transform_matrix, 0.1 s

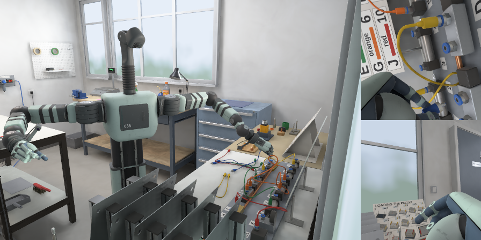R 446 -388 318, 56 72 -41, 81 -37 46, 17, tips 12 19 104, 13 60 105, 6 36 62, -8 34 55. L 343 693 101, -7 73 -68, -100 -9 0, 3, tips 15 -27 105, 13 -47 106, 5 -38 53, -8 -36 46. Base. Camera 1314 -287 632, -88 40 -25, 41 91 -1
right matrix: -0.178 0.807 0.563 0.446 0.592 -0.369 0.716 -0.388 0.786 0.461 -0.413 0.318; gripper: 0.017; thumb: 0.012 0.019 0.104; index: 0.013 0.060 0.105; middle: 0.006 0.036 0.062; ring: -0.008 0.034 0.055
left matrix: 0.059 -0.996 -0.069 0.343 -0.681 -0.091 0.727 0.693 -0.730 0.004 -0.683 0.101; gripper: 0.003; thumb: 0.015 -0.027 0.105; index: 0.013 -0.047 0.106; middle: 0.005 -0.038 0.053; ring: -0.008 -0.036 0.046
base: 0.000 0.000 0.000

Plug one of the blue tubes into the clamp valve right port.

right matrix: -0.178 0.807 0.563 0.446 0.592 -0.369 0.717 -0.388 0.786 0.460 -0.412 0.318; index: 0.012 0.059 0.105; middle: 0.006 0.036 0.061
left matrix: 0.061 -0.996 -0.065 0.344 -0.682 -0.089 0.726 0.694 -0.729 0.000 -0.684 0.096; gripper: 0.000; thumb: 0.014 -0.043 0.099; index: 0.016 -0.032 0.100; middle: 0.005 -0.037 0.053; ring: -0.008 -0.036 0.047
